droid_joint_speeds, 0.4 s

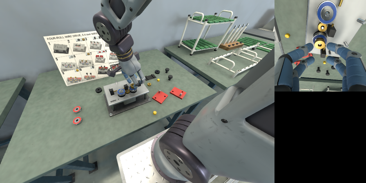R joints -18 -6 134 -20 55 15, 633 27 140, 8 -27 -96, 97 25 1, 30, tips 18 -23 147, 18 23 147, -18 23 146, -18 -22 147. Torso joints 292. Base. Head -24 48. Camera 316 158 443, 61 -27 -74, -41 -91 0

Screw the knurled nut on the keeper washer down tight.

[0.14, -0.23, 0.20, 0.18, -0.51, -2.06, 0.76, 0.000, 0.000, 0.000, 0.000, 0.000, 0.000, 0.000, 0.000, 0.000, 0.000, 0.000, 0.000, 0.000, 0.000, 0.000, 0.000, 0.00, 0.00]
